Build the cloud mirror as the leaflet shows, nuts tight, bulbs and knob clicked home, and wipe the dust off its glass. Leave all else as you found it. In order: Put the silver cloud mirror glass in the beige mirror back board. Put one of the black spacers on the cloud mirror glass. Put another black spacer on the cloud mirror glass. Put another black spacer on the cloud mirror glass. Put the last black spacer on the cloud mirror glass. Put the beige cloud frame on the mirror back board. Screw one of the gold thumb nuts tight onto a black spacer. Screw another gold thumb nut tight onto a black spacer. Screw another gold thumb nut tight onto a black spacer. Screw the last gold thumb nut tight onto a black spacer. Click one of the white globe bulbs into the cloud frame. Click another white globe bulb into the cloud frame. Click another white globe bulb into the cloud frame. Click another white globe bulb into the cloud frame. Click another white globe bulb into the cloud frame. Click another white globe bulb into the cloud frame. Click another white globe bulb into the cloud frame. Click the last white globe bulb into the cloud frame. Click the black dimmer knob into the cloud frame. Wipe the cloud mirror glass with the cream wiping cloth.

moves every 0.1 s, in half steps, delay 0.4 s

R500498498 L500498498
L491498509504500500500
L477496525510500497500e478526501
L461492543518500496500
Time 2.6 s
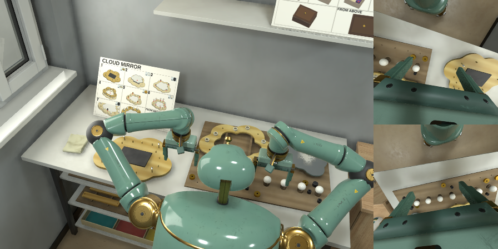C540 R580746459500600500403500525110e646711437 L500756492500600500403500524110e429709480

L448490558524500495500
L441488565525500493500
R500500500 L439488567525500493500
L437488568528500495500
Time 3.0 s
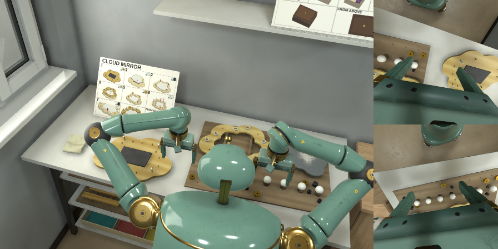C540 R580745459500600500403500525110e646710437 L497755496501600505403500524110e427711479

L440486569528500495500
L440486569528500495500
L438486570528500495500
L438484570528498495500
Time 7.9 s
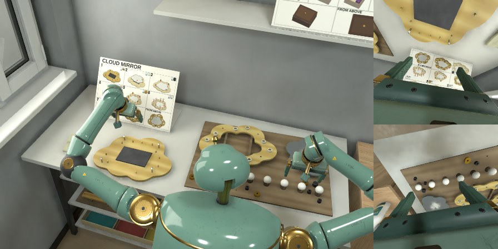C540 R615751469506597525403500524110e662722412 L443746544512588546403500525110e405736466

R560508517514502496500e499500452 L503502474479498506500
R538502511511502497500 L503502476482500505500
R518500503e498498485 L501500482487500502500
hold
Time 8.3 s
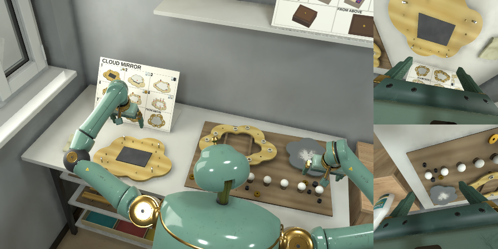C540 R634754474509592537403500524110e666733400 L444747537507596526403500525110e408731469

hold
hold
hold
hold
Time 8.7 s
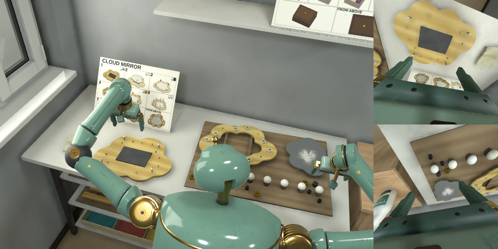C540 R641755476510590543403499525110e666733393 L444747533504599515403500524110e410727470

L498500499 E497500
E480500
E451500
E418500
E389500
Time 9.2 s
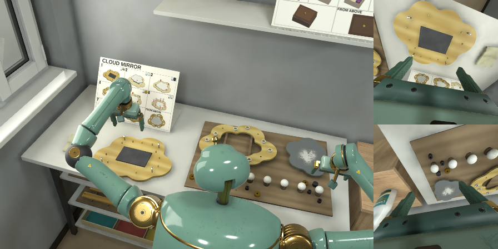C540 R641755476511590543403500525110e666733393 L444747533504599514403500524110e410727470

E373500
E370500
E383500
E409500
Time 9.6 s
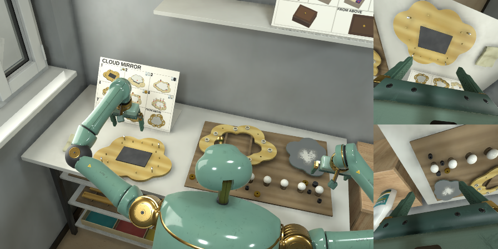C540 R641755476511590543403500525110e666733393 L444747533504599514403500524110e410727470

E445500
hold
hold
hold
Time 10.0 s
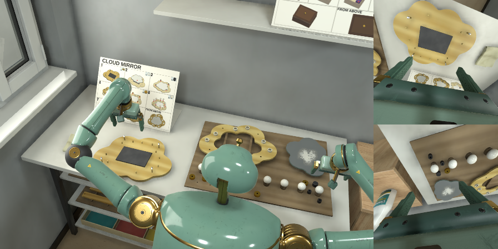C540 R641755476511590543403500525110e666733393 L444747533504599514403500524110e410727470

hold
hold
hold
hold
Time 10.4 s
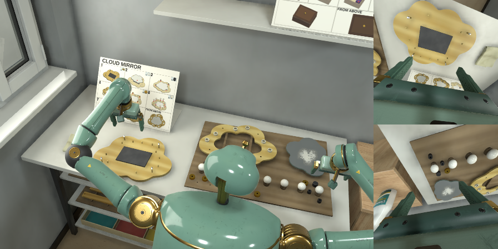C540 R641755476511590543403500525110e666733393 L444747533504599514403500524110e410727470

R500500500501502502500
R497504502500506507500
R494506502499512513500
R491508504500518520500
R489512508498524528500
R487516509497532537500
R484516509496538542500
